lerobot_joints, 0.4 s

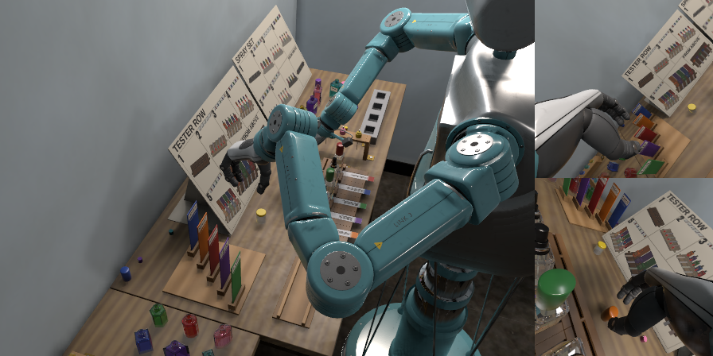R joints 73 40 -111 102 25 -39 68, 459 -132 57, 0 0 -100, 86 51 0, 36, tips 15 21 125, 24 72 125, 6 72 125. L joints 68 59 -54 126 57 -84 49, 464 232 318, 0 0 -100, -99 17 0, 42, tips 15 -18 124, 24 -75 126, 6 -75 125. Torso joints 374. Base. Camera 148 934 1030, 27 -69 -67, -93 -36 0
{"right_j1.pos": 73.4, "right_j2.pos": 40.5, "right_j3.pos": -110.7, "right_j4.pos": 102.2, "right_j5.pos": 24.5, "right_j6.pos": -38.8, "right_j7.pos": 67.5, "right_grip.pos": 38, "right_thumb_x.pos": 15.0, "right_thumb_y.pos": 20.8, "right_thumb_z.pos": 124.6, "right_index_x.pos": 24.3, "right_index_y.pos": 71.9, "right_index_z.pos": 125.5, "right_middle_x.pos": 6.2, "right_middle_y.pos": 72.3, "right_middle_z.pos": 125.3, "left_j1.pos": 67.6, "left_j2.pos": 58.5, "left_j3.pos": -53.9, "left_j4.pos": 125.7, "left_j5.pos": 57.2, "left_j6.pos": -84.1, "left_j7.pos": 49.0, "left_grip.pos": 43, "left_thumb_x.pos": 15.2, "left_thumb_y.pos": -18.5, "left_thumb_z.pos": 124.2, "left_index_x.pos": 23.7, "left_index_y.pos": -75.1, "left_index_z.pos": 125.7, "left_middle_x.pos": 6.1, "left_middle_y.pos": -75.2, "left_middle_z.pos": 125.2, "t1.pos": 374.1, "forward.pos": 0.0, "left.pos": 0.0, "turn_left.pos": 0.0}

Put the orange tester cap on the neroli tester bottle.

{"right_j1.pos": 70.4, "right_j2.pos": 38.9, "right_j3.pos": -111.4, "right_j4.pos": 97.7, "right_j5.pos": 21.1, "right_j6.pos": -35.6, "right_j7.pos": 69.7, "right_grip.pos": 38, "right_thumb_x.pos": 15.1, "right_thumb_y.pos": 20.1, "right_thumb_z.pos": 124.6, "right_index_x.pos": 24.3, "right_index_y.pos": 72.0, "right_index_z.pos": 125.4, "right_middle_x.pos": 6.1, "right_middle_y.pos": 72.4, "right_middle_z.pos": 125.3, "left_j1.pos": 67.4, "left_j2.pos": 58.6, "left_j3.pos": -54.0, "left_j4.pos": 125.7, "left_j5.pos": 57.0, "left_j6.pos": -84.0, "left_j7.pos": 49.0, "left_grip.pos": 43, "left_thumb_x.pos": 15.1, "left_thumb_y.pos": -18.6, "left_thumb_z.pos": 124.2, "left_index_x.pos": 23.7, "left_index_y.pos": -74.8, "left_index_z.pos": 125.6, "left_middle_x.pos": 6.1, "left_middle_y.pos": -75.3, "left_middle_z.pos": 125.2, "t1.pos": 375.0, "forward.pos": 0.0, "left.pos": 0.0, "turn_left.pos": 0.0}
